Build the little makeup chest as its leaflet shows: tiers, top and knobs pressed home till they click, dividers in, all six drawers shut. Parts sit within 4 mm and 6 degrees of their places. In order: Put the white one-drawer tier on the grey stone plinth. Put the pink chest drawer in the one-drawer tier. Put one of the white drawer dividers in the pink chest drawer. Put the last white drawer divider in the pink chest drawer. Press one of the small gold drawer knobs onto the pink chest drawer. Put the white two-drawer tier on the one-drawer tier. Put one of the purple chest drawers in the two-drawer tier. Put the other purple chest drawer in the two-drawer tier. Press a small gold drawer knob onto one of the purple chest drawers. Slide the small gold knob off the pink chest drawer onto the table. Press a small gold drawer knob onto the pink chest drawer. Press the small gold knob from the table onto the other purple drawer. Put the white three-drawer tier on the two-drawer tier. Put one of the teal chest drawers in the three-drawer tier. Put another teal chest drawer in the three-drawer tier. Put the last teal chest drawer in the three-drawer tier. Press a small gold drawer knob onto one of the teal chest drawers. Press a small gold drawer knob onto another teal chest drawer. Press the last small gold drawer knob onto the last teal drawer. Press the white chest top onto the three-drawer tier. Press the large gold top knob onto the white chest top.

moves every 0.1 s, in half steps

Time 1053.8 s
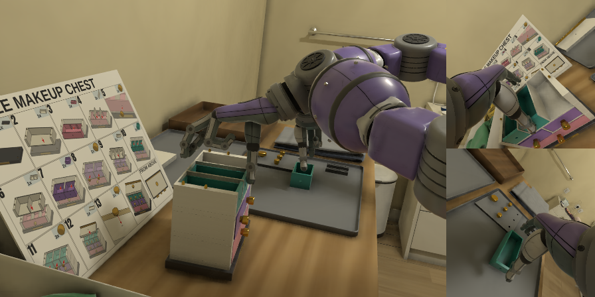C519 R561591513517598494526501596096t515488623i524606624m506606626r490541566e614524515 L505568430471595485593524474096t515514623i523395625m506394625r490460565e568537359

hold
Lt500497501
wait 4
Lt500497501
hold
hold
Lt500496501
hold
hold
Lt499497501
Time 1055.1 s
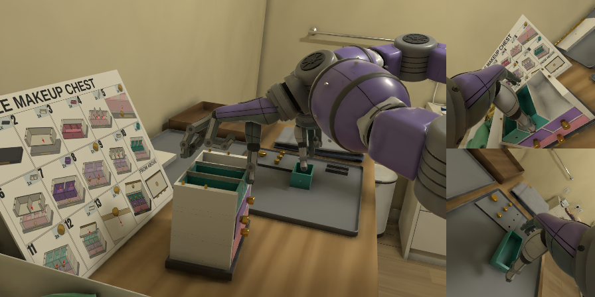C519 R561591513517598494526501596096t515488623i524606624m506606626r490541566e614524515 L505568430471595485593524474096t515512623i523395625m506394625r490460565e568537359

hold
hold
Lt500496501
hold
hold
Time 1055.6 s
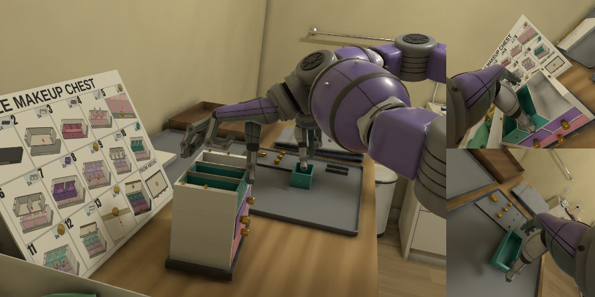C519 R561591513517598494526501596096t515488623i524606624m506606626r490541566e614524515 L505568430471595485593524474096t515512623i523395625m506394625r490460565e568537359

hold
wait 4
Lt500496500
hold
hold
